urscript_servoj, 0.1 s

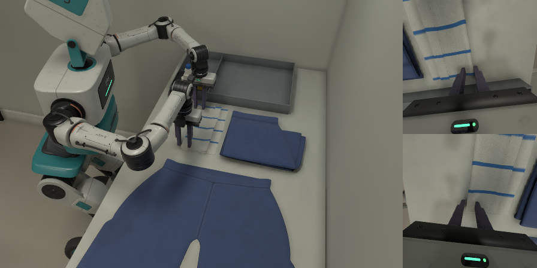R joints 96 29 -87 101 -84 95 -5, 438 -95 14, 0 0 -100, 98 -21 0, 31. L joints 97 32 -89 92 -84 94 -42, 487 140 15, 0 0 -100, -98 21 0, 26. Torso joints 193. Base. Camera 540 -1089 1009, -3 72 -69, 100 4 1
servoj([1.6671, 0.5070, -1.5164, 1.7663, -1.4670, 1.6512, -0.0932]) # right
rq_move(193) # right
servoj([1.6911, 0.5631, -1.5618, 1.6071, -1.4652, 1.6379, -0.7392]) # left
rq_move(204) # left
set_torso([0.193])
set_base([0.000, 0.000, 0.0000])

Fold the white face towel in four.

servoj([1.6600, 0.5067, -1.5207, 1.7646, -1.4723, 1.6458, -0.0955]) # right
rq_move(199) # right
servoj([1.6853, 0.5624, -1.5647, 1.6057, -1.4696, 1.6330, -0.7407]) # left
set_base([0.000, 0.000, -0.0001])
